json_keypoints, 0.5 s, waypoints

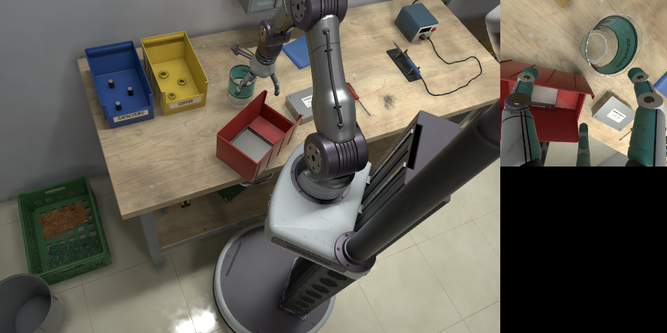R 323 -294 171, 11 -12 -99, -52 -85 5, 119, tips 0 -69 123, 59 34 123, -59 34 123. Camera 144 508 1052, 8 -51 -86, -92 -37 13
{"arm": {"points": [309.9, -279.6, 289.3, 359.0, -234.7, 167.5, 287.1, -353.8, 174.4], "thumb": [0.0, -69.2, 122.9], "index": [59.1, 34.1, 122.8], "middle": [-59.0, 34.1, 122.7]}}

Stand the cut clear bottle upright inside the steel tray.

{"arm": {"points": [337.8, -306.6, 285.7, 418.8, -296.2, 173.5, 293.8, -357.2, 164.3], "index": [59.3, 34.4, 122.7], "middle": [-59.3, 34.3, 122.6]}}
